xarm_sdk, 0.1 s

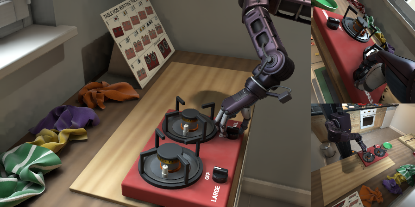R 438 -19 73, 0 0 -100, 99 12 0, 31, tips 11 17 104, 20 60 105, 4 61 105, -8 36 47, -18 35 43. Base. Camera 645 747 586, -1 -87 -49, -100 1 0
arm.set_servo_cartesian([438.0, -18.8, 72.9, 179.9, -0.1, 97.1])
arm.set_gripper_position(328)
arm.move_thumb(11.5, 17.0, 104.3)
arm.move_index(20.3, 60.2, 105.5)
arm.move_middle(4.1, 61.0, 105.0)
arm.move_ring(-8.2, 36.0, 47.2)
arm.move_little(-18.2, 35.1, 42.6)
base.move(0.0, 0.0, 0.0)

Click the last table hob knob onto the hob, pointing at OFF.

arm.set_servo_cartesian([437.7, -18.2, 93.7, 180.0, -0.1, 97.1])
arm.set_gripper_position(397)
arm.move_thumb(11.9, 11.9, 104.3)
arm.move_index(20.3, 66.4, 105.5)
arm.move_middle(4.1, 66.6, 105.0)
arm.move_ring(-8.2, 36.0, 48.2)
arm.move_little(-18.2, 34.6, 44.6)
